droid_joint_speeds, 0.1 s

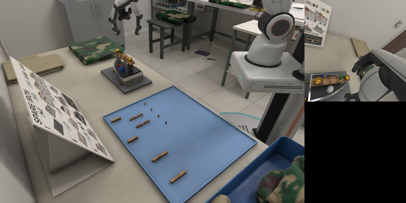R joints 2 16 95 -4 34 -16, 736 10 239, 4 0 -100, 100 4 4, 70, tips 22 21 177, 33 112 178, 9 112 178, -14 57 94, -31 56 84. Torso joints 466. Base. Camera 537 955 551, 7 -79 -61, -100 -8 -2

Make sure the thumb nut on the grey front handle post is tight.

done
